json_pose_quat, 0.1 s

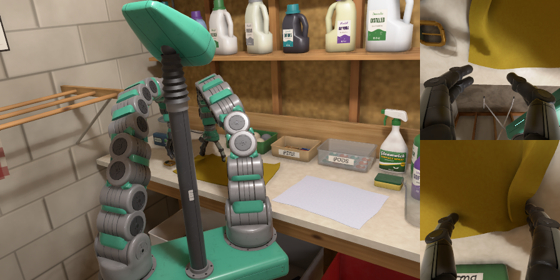R 665 -281 21, -1 0 -100, 82 57 -1, 120, tips 0 -66 147, 12 69 148, -12 75 146. L 585 -93 92, -3 -2 -100, -83 -56 4, 59, tips 0 39 146, 12 -38 147, -12 -37 146. Camera -921 160 701, 91 -25 -34, -30 -95 -10
{"right": {"position": [0.665, -0.281, 0.021], "rotation": [0.001, -0.466, -0.885, 0.003], "gripper": 0.120, "thumb": [0.000, -0.066, 0.147], "index": [0.012, 0.069, 0.148], "middle": [-0.012, 0.075, 0.146]}, "left": {"position": [0.585, -0.093, 0.092], "rotation": [0.015, 0.884, -0.467, -0.010], "gripper": 0.059, "thumb": [0.000, 0.039, 0.146], "index": [0.012, -0.038, 0.147], "middle": [-0.012, -0.037, 0.146]}}

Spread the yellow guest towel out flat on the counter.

{"right": {"position": [0.669, -0.279, 0.020], "rotation": [0.001, -0.467, -0.884, 0.006], "gripper": 0.097, "thumb": [0.000, -0.054, 0.150], "index": [0.012, 0.060, 0.151], "middle": [-0.012, 0.061, 0.151]}, "left": {"gripper": 0.060, "index": [0.012, -0.039, 0.147], "middle": [-0.012, -0.038, 0.146]}}
